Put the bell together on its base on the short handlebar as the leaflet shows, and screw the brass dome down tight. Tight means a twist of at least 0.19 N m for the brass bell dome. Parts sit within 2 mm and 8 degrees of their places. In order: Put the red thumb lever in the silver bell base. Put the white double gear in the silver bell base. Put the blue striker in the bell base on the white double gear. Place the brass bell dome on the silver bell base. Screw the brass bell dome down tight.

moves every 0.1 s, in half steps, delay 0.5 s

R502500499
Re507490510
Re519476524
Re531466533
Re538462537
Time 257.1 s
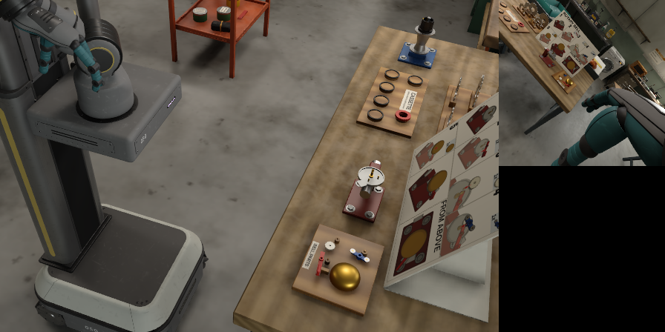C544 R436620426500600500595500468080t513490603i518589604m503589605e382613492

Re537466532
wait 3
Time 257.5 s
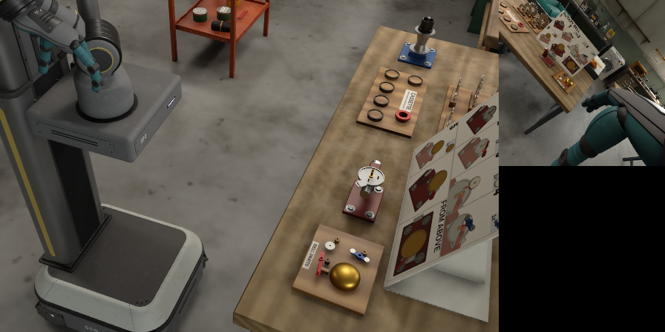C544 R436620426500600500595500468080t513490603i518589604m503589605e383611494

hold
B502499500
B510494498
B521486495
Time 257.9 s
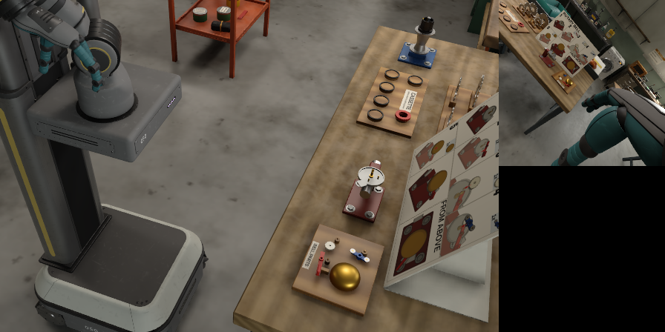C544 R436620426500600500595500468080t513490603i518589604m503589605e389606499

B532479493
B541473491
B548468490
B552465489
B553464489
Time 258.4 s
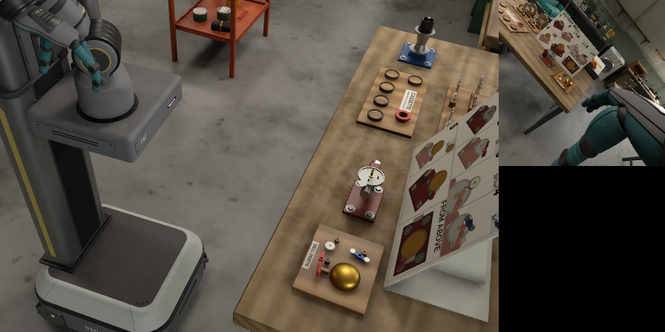C544 R437619426501600500595499468080t513490603i518589604m503589605e390606498

B552466489
B548469490
B541473491
B531479493
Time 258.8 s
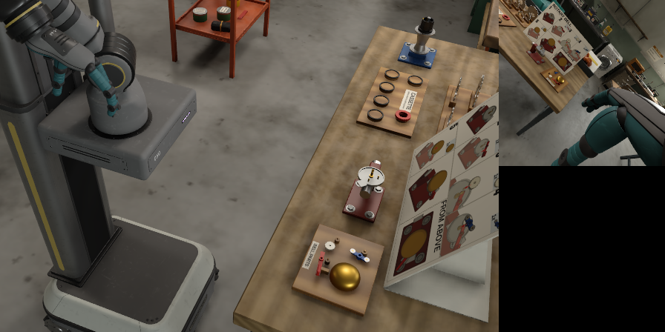C544 R447620409500600500594500466080t513490603i518589604m503589605e402605483

B520486496
B509494498
hold
hold
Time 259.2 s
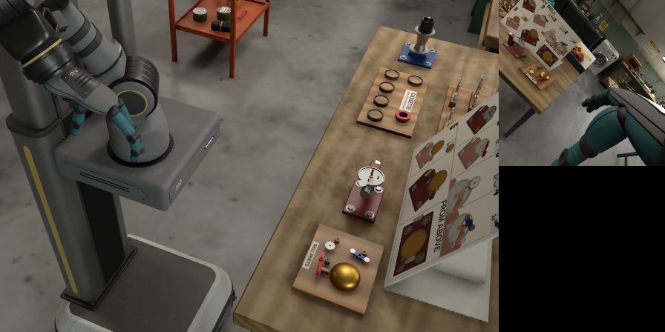C544 R460620387500600500593500463080t513490603i518589604m503589605e416606463

hold
R503500498
hold
hold
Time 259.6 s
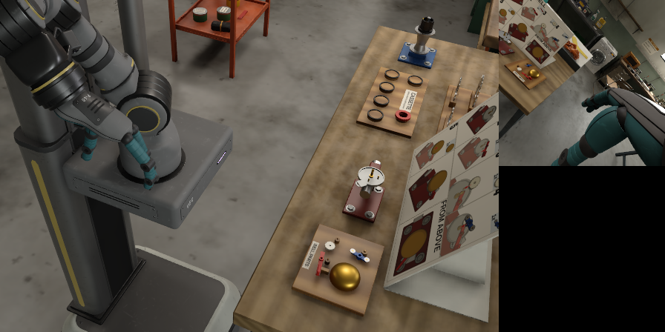C544 R465620377500600500592500462080t513490603i518589604m503589605e422606454

R502504499
R502516499e500516500
R502532499e500534500
R502550499e500548500
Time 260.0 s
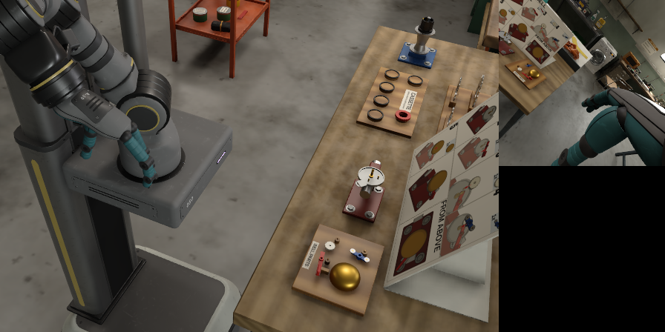C544 R464620378500600500592500462080t513490603i518589604m503589605e422606454

R502562499e497554502
R502562499e497554502
R502558499e498554501
R503552498e500552500
R504550500e500550500
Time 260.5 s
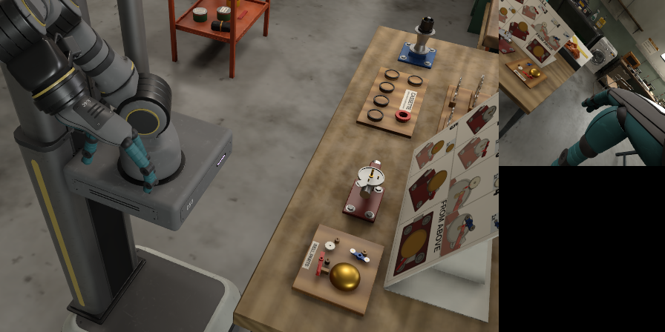C544 R464623378500600500592500462080t513490603i518589604m503589605e422608454

R503548501e500550500
R502542499e503550498
R502530499e505542497
hold
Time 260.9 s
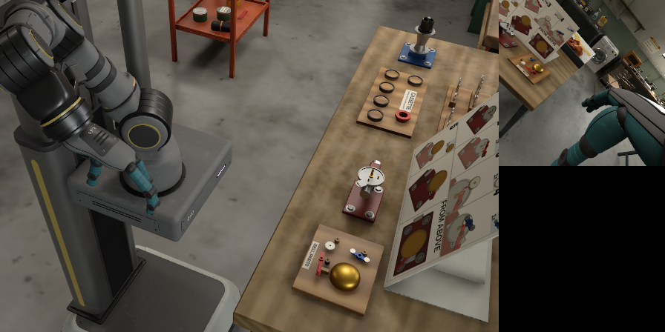C544 R464634378500600500592500462080t513490603i518589604m503589605e422617454

hold
hold
hold
hold
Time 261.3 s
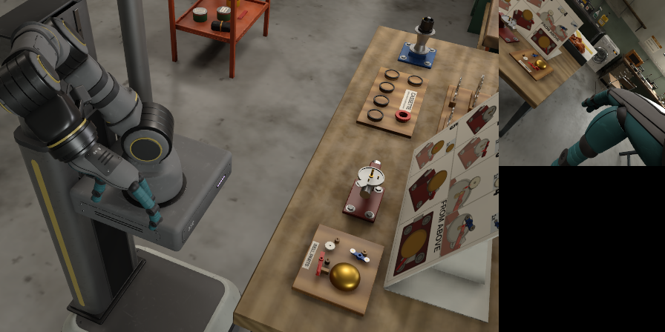C544 R464642378500600500592500462080t513490603i518589604m503589605e422626454

R530514507t500505501i500495501m500495500
R563528514500498500500t500510501i500490501m500489500
R600544524500496500500t500511501i500488501m500488500
R617552528500494500500t500512500i500488500m500488500
R628558531500494500500t500511500i500489500m500488500
R631560531500494500500t500511500i500489500m500488500
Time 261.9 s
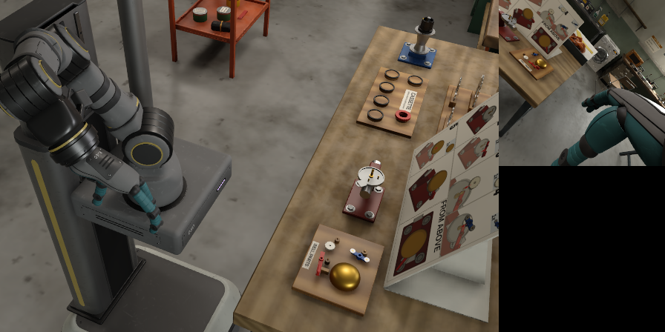C544 R464643378500600500592500462080t513490603i518589604m503589605e422629454

R632560533500494500500t500513500i500489500m500488500
R633560535t500511500i500488500m500488500
R632560533499494498500t500510500i500494500m500490500
R632560533499494498500t500505500i500494500m500495500
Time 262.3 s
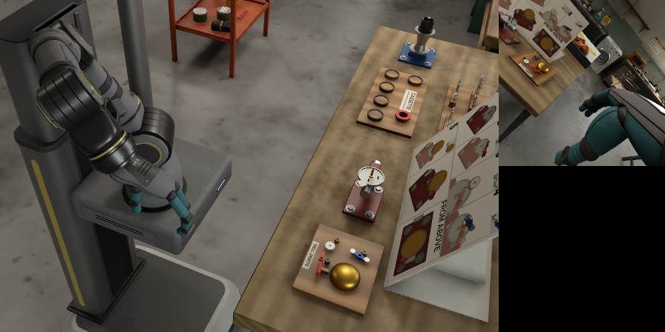C544 R478650381500600500593500463062t513502605i518576606m503577605e424628456

R629564532499494498500t500503500i500496500m500497500
R623570531500494500500t500500499i500498500
R609572526t501508498i500494498m500496499
R591572521500496500500t500502500i500499500m500499500e592490511
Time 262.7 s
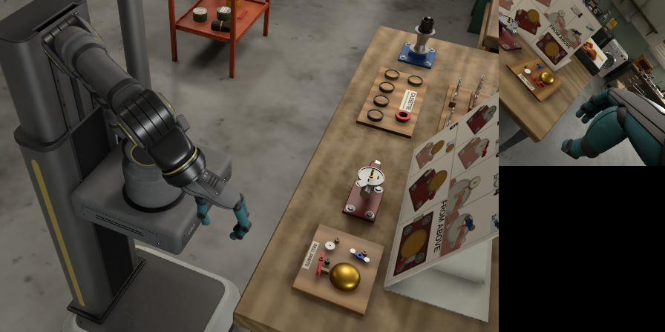C544 R501660387499600500594501467033t513516605i518562606m503562605e431625455

R577568520499496498500t500505499i500496499m500498499e615494541
R567566517t501510497i500493498m500496499e632504559
R559562510498496497500t500499500i500502500m500501500
R537548503499498498500i500504501
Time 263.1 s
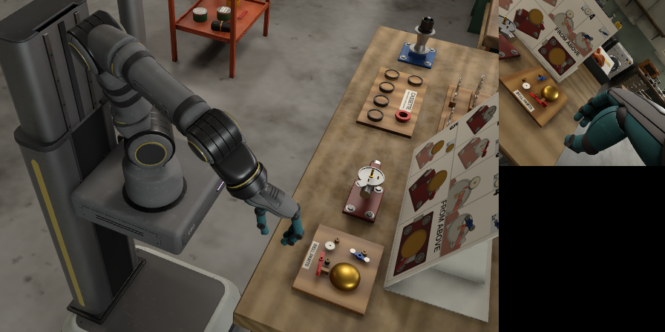C544 R523671392499600500595501470023t513521605i518556606m504556605e444621453

Rt499494502
R504506500
hold
hold
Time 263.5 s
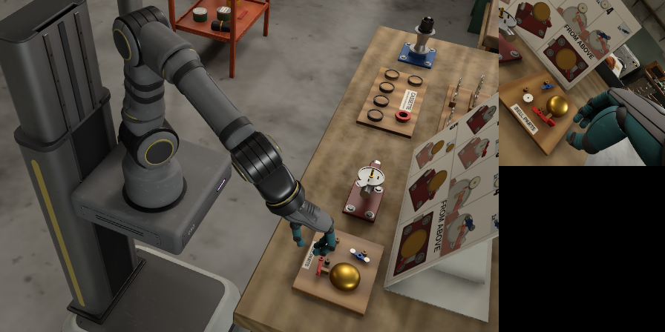C544 R538684397499600501596501473012t513527603i518551604m504553605e463620459

hold
hold
hold
hold
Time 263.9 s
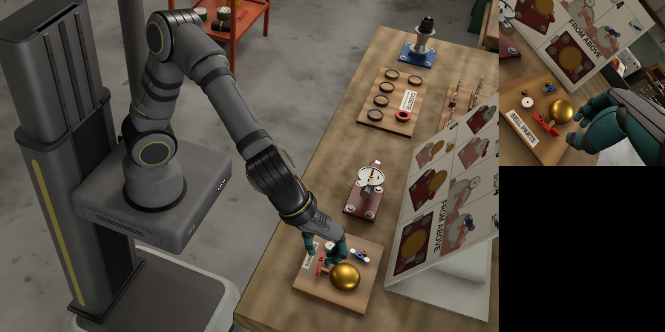C544 R542690397500600500596500473018t513524604i518555605m503555605e473622462

R505524504
R506550510
R506562510
R504554507
R502540503
R503528501
R500518500
hold
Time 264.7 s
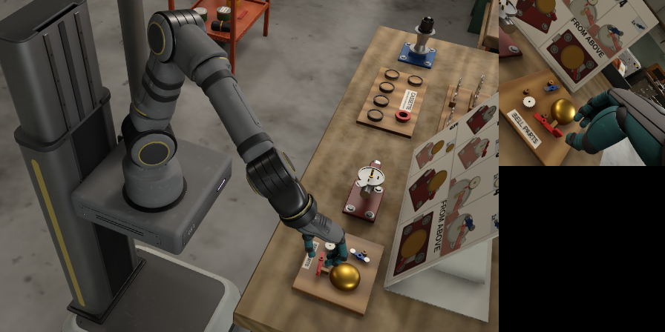C544 R543693398500600500596500473019t513523604i518555605m503555605e475622462

hold
hold
Rt500503500i500497500m500498500
R502502499t500505500i500495500m500496500
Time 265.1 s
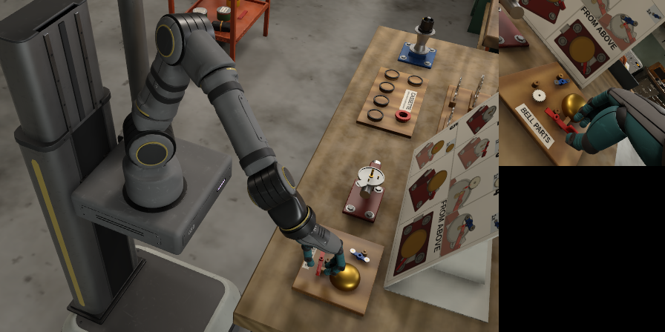C544 R544701399500600500596500473019t513523604i518555605m503555605e478623462

Rt500505500i500495500m500496500
Rt500504500i500495500m500496500
Rt500504500i500495500m500496500
Rt500504500i500495500m500495500
Rt500504500i500494500m500495500
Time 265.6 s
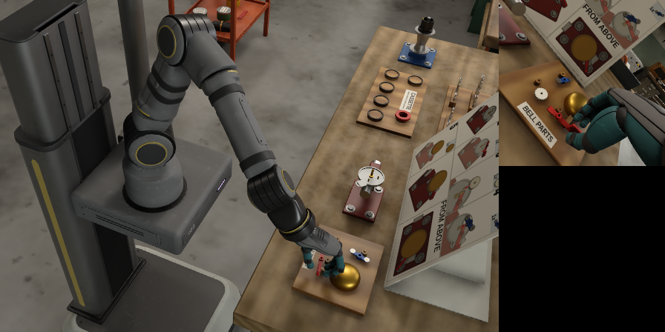C544 R544703399500600500596500473016t513525604i518554605m503554605e478623462

Rt500504500i500495500m500495500
Rt500501500i500498499m500499500
R500496500500502500500t500506498i499496498m500499499
R501472502500510500500t501512495i499493496m500498498
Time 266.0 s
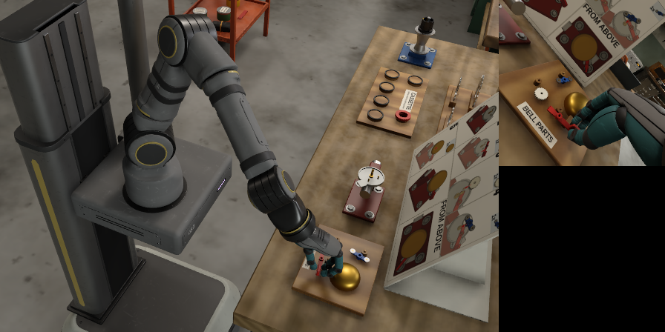C544 R544703399500600500596500473006t513530604i518548606m504549605e479623462

R503446508500522500500t502516494i499493496m500496498e463488516
R510436524500530500500e446484520
R520444544500534500500i500490496m500495498e447486524
R529456557500538500500i500489496e470494542
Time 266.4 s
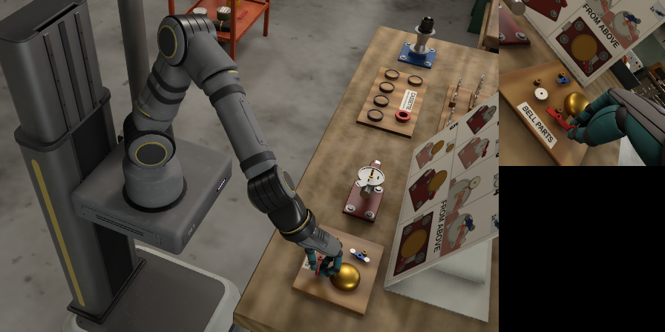C544 R544703399500600500596500473002t513530605i518544606m503546606e479623462

R537456574500544500500
R545450590500552500500
R552448605499556498500
R554454612500558500500
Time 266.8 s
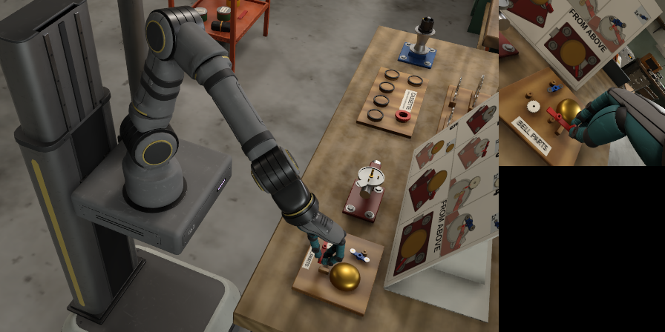C544 R545694401500600500592500461000t513533604i517545605m503546605e473622464

R555468614500560500500
R555482614502560499500
R549498601500554500500
R540506583500544500500
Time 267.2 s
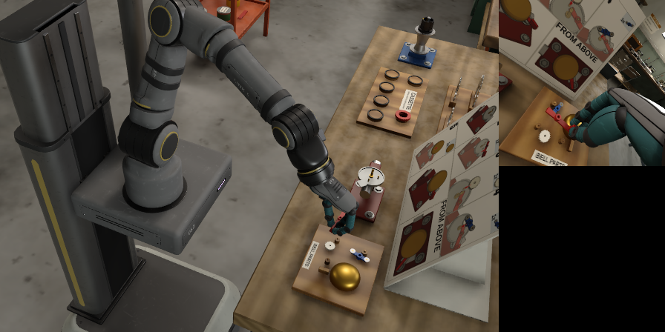C544 R551686414500600500578500437000t513532604i519544606m503546605e472623478

R526508552500528500500
hold
hold
hold
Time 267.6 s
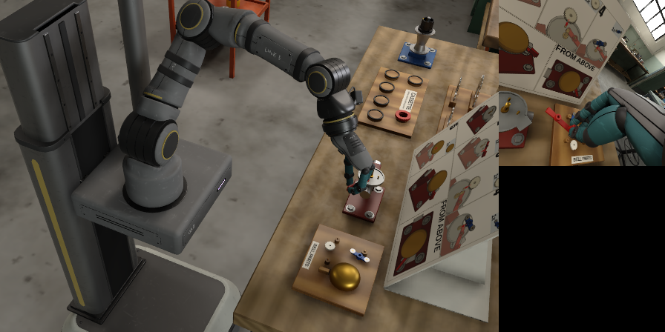C544 R561681434500600500551500414000t513532604i519544606m503546605e482637502

R501498497493506500500
R501500497484514501500
R502508499484512501500
R500518500
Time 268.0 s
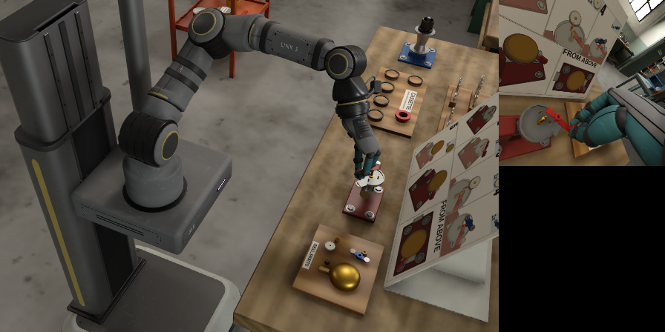C544 R565682444500600499536499407000t513532604i519544606m503546605e487647508

R499524498
R498526497
R501522497
R501516497
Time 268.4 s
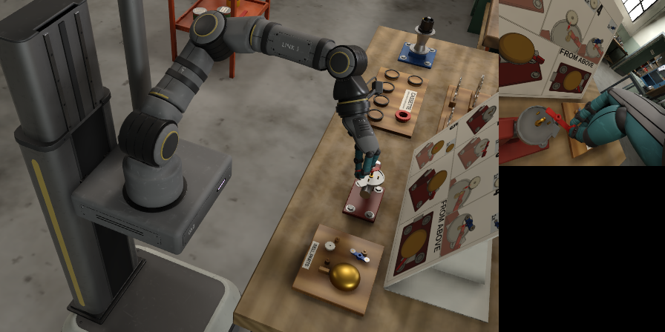C544 R565682443500600494532494405000t513532604i519544606m503546605e488649509

R501512497500502500500
R501510497
hold
Rm501494497
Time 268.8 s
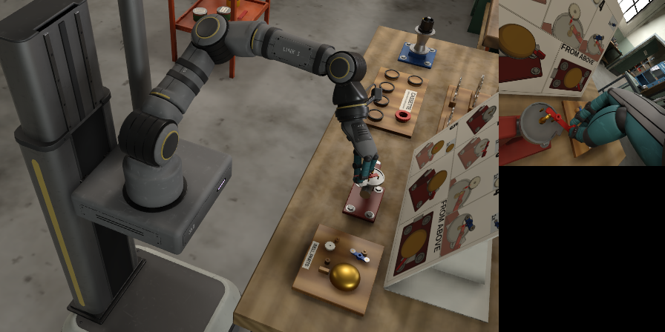C544 R565686443500600491531492405000t513532604i519544606m503546605e488652511

hold
hold
R502490499
R502478499
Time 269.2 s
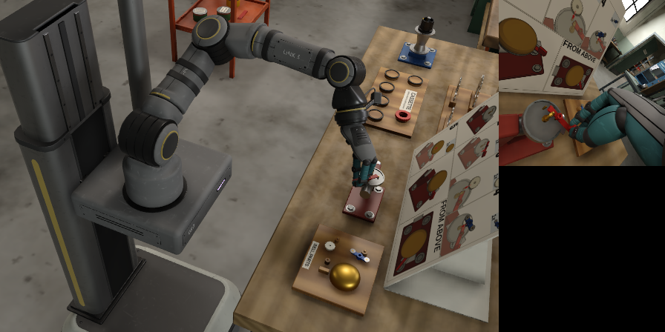C544 R565688443500600491530492405000t512532604i519544606m503546606e488653511

hold
R499488498
hold
hold
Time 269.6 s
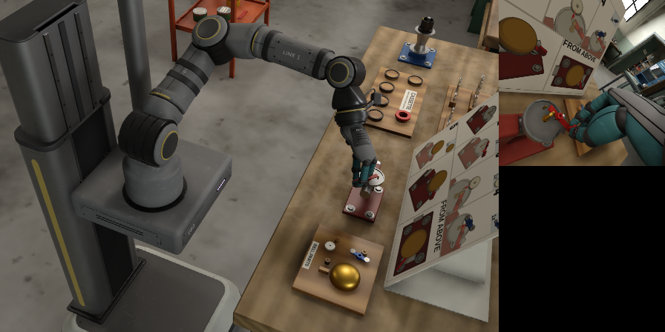C544 R565688443500600491530492405000t512532604i519544606m503546606e488653511

hold
R501502497498500504500
R501504497496502505500
R501506497496502505500
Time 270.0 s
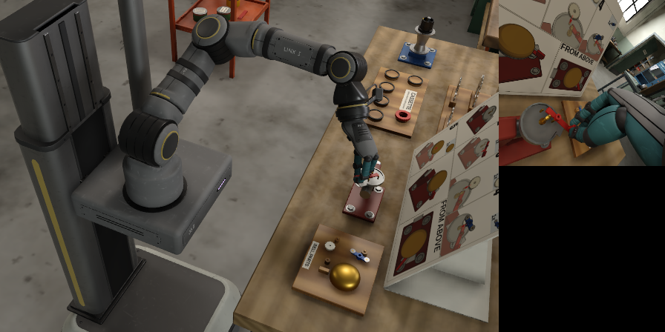C544 R565685443500600491530492405000t513532604i519544606m503546605e488652511

R501506497
R499508498
R499510498t503513495i498489495
R499510498
R501510497
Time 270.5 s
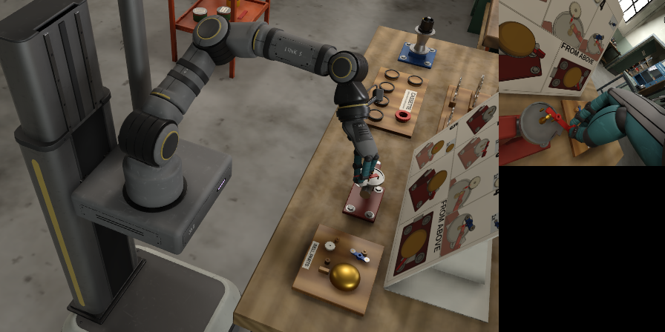C544 R565686443498599490530491405000t513532604i519544606m503546605e489652511

hold
R501504497
hold
hold
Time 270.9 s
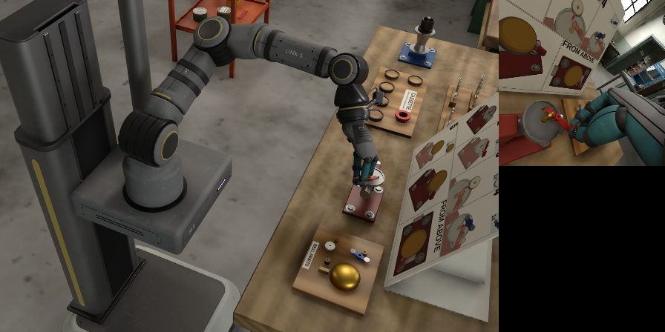C544 R565687443497599489529491405000t513532604i518544606m503546605e489653511

hold
R499498498t501507498i499495498m500498499
Rt499500500i500499500m500499500
Rt500499500i500501500m500501500
R501498497t500499500i500501500m500502500
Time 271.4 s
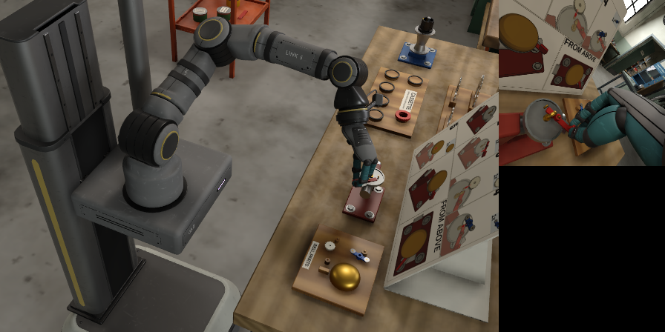C544 R565688443497599489529491405000t513532604i518544605m504545605e489654512

R501496497t501498500i500502500m500503500
R500492496500498500500t500498500i500503500m500503500
R494472487503494501500t500492500i500510500m500508500
R485454472504488500500t500488500i500515500m500512500
R467462436509478499500t500491500m500511500e480446472
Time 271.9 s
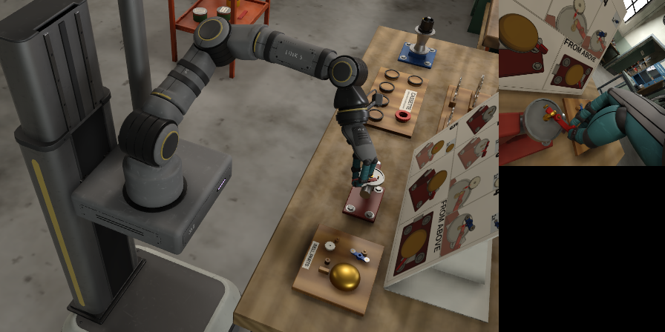C544 R565688443497599489529491405003t513530605i518545606m503546605e489654512

R447490401512470500500
R437528381512464500500
R436552380511464498500
R445564398508468497500
